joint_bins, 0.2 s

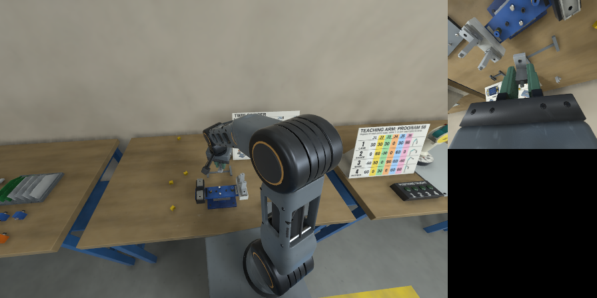R joints -17 11 118 -9 50 -129, 437 91 230, 7 -11 -99, 47 88 -6, 19. Torso joints 585. Base. Head -10 46. Camera 19 152 763, 68 -12 -72, -17 -98 0

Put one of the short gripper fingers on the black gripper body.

102 129 132 122 126 129 0 128 128 128 128 128 128
